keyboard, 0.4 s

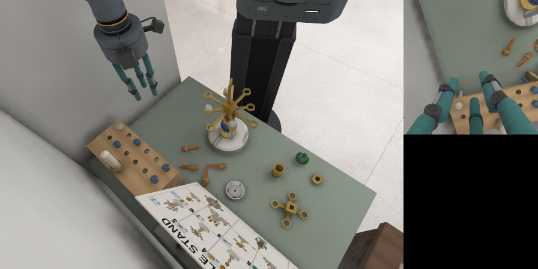R -195 476 428, 1 100 1, 98 0 -21, 40. Base. Camera 706, -6 86 50, 100 7 0

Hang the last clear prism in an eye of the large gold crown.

> a73 f11 s24 q4
